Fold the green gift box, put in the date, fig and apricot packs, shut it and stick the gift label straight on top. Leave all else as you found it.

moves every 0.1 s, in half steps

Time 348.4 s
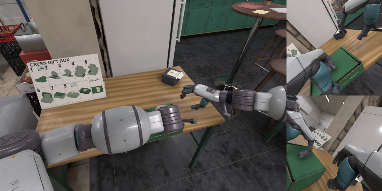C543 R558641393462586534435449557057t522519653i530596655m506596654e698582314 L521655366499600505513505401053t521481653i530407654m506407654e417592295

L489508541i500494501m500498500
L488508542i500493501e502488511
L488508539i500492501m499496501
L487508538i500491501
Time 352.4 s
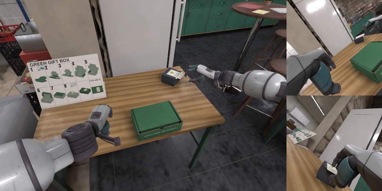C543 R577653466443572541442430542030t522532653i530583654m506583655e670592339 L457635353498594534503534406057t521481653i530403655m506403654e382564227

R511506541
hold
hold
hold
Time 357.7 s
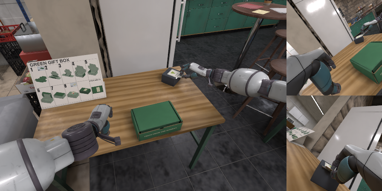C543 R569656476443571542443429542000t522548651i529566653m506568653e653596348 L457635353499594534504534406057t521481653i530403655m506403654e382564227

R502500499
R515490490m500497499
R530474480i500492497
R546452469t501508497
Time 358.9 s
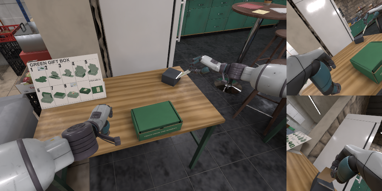C543 R575631454446570548447428546000t522548652i530564653m507567653e683586331 L457635353499594534504534406057t521481653i530403655m506403654e382564227

R449500435504514502500
R450500437504514502500
R447502437505514504500
R445506429505516504500
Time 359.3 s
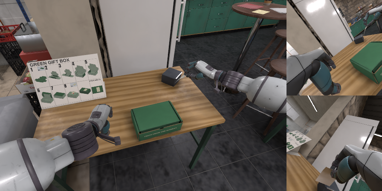C543 R564631441450568555453426549000t522548652i530564653m507567653e683602320 L457635353499594534504534406057t521481653i530403655m506403654e382564227

R441506424505518504500e461616428
R437502417505518504500e448618424
R431500412505520504500e435622418
R427506407505520504500
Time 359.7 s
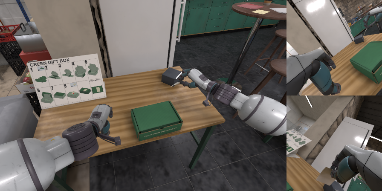C543 R552632424457565562462424553000t522548652i530564653m507567653e674625305 L457635353499594534504534406057t521481653i530403655m506403654e382564227

R427500407507520503500
R427500409507520503500
R427502409505522504500e387600408
R427504409505522504500e380590400
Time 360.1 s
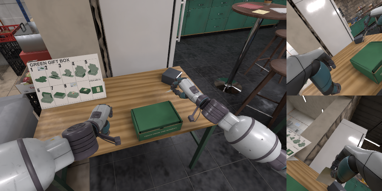C543 R538632406465562570472421555000t522548652i530564653m507567653e655647286 L457635353499594534504534406057t521481653i530403655m506403654e382564227

R427504409507520503500e372580393
R424504409506520501500e362570385
R425502411504520502500e367554389
R432500421504518502500e403532421
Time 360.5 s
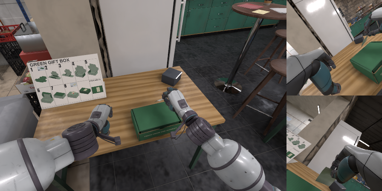C543 R525632388474559577481419556000t522548652i530564653m507567653e629661264 L457635353499594534504534406057t521481653i530403655m506403654e382564227

R447500437504514502500e448514458
R472500466t502509498i499496499e480504485
R491500490e493502497
Re499500503
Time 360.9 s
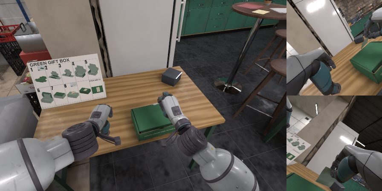C543 R520632381478558579484418556000t522549652i530565654m507567653e622663258 L457635353499594534504534406057t521481653i530403655m506403654e382564227

Rt502509497i500493498m500496499
hold
hold
R499500498t501511496m500496498
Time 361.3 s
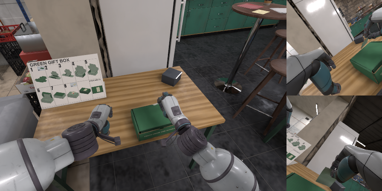C543 R520632381478558578484418556000t522548652i530564654m506566653e622663258 L457635353499594534504534406057t521481653i530403655m506403654e382564227

R499500498
hold
hold
R494518499500496500500
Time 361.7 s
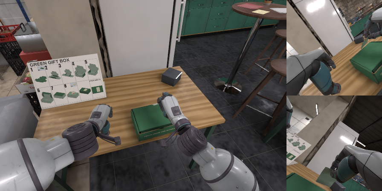C543 R519632381477558578484418555000t522549652i530564654m506566653e622663258 L457635353499594534504534406057t521481653i530403655m506403654e382564227

R493534500500494500500
R494540499e510500486
R499534496e506500484
R503532491
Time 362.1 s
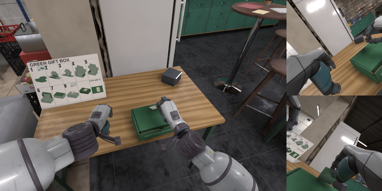C543 R518640381476558578483418555000t522549652i530564654m506566653e624663256 L457635353499594534504534406057t521481653i530403655m506403654e382564227

R506528484
R507526481
R505528479
R505530482
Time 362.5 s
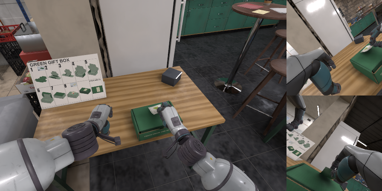C543 R520645377475558578483418555000t522549652i530564654m506566653e624663249 L457635353499594534504534406057t521481653i530403655m506403654e382564227

R506534484e507498471
R505534487e518496488
R504530488e517496493
R503518493
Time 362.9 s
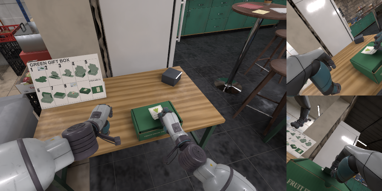C543 R521652374475558578483418555000t522549652i530564654m506566653e627662245 L457635353499594534504534406057t521481653i530403655m506403654e382564227

hold
hold
hold
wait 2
R501498502
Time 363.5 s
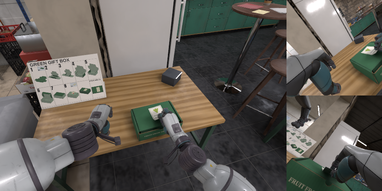C543 R521652374475558578483418555000t522549652i530564654m506566653e627662245 L457635353499594534504534406057t521481653i530403655m506403654e382564227

hold
hold
hold
R498492511488502496500t501506498i500497499m500498499
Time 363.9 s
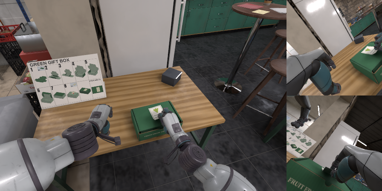C543 R521652374475558578483418555000t522549652i530564654m506566653e627662245 L457635353499594534504534406057t521481653i530403655m506403654e382564227

R496488522473504492500t500499500i500499500m500499500
R492486524464504490500i500501500m500501500
R492496517462502490500
R493496512461500488500t500499500i500502500m500502500e486496582
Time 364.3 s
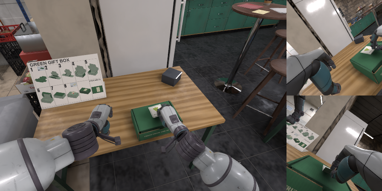C543 R520651378481574564480433572000t522547652i530565654m506566653e625662259 L457635353498594534504534406057t521481653i530403655m506403654e382564227

R496498508461500488500i500502500m500502500e482496580
R497500507461500488500t500495500i500505500m500506500
R497504507461500488500t500489500i500512500m500510500
R497502509462500490500t501483501i500514501m500512501
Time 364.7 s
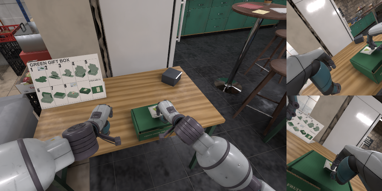C543 R520652378488590542475457587010t521542652i530571654m506573653e620662274 L457635353498594534504534406057t521481653i530403655m506403654e382564227

R497502509462500490500t501482500i500513500m500511501e458490570
R496502508461500488500t501486500i500507500e477480591
R498502508461500488500t501491500e479474594
R500504510461500488500
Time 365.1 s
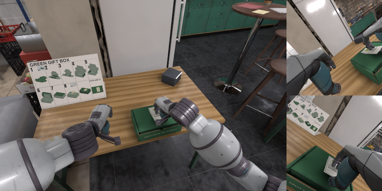C543 R519653379495599516473483595038t522525653i530583654m506584654e614658290 L457635353498594534504534406057t521481653i530403655m506403654e382564227

R498506508462500490500t500499500e470476573
R497504507463500489500t499504500e482470580
R502504506466500489500t499508500
R501502504477500494500t499508500
